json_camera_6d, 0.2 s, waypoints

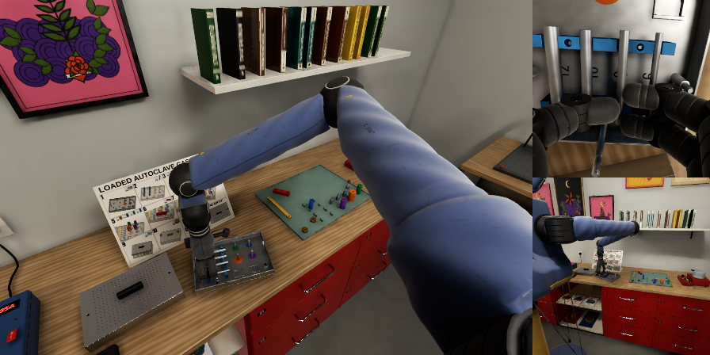R -193 300 818, 1 81 59, 28 56 -78, 1, tips 0 -13 158, 15 10 159, -15 10 159. Base. Camera 756, 0 -81 -59
{"arm": {"position": [-0.193, 0.300, 0.818], "rotation": [0.959, -0.170, 0.225, 0.282, 0.563, -0.777], "gripper": 0.001, "thumb": [0.000, -0.013, 0.158], "index": [0.015, 0.010, 0.159], "middle": [-0.015, 0.010, 0.159]}, "base": [0.000, 0.000, 0.000]}

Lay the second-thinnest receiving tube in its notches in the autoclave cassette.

{"arm": {"position": [-0.193, 0.300, 0.819], "rotation": [0.957, -0.169, 0.236, 0.290, 0.565, -0.772], "gripper": 0.007, "thumb": [0.000, -0.016, 0.158], "index": [0.015, 0.013, 0.160], "middle": [-0.015, 0.013, 0.159]}, "base": [0.000, 0.000, 0.000]}
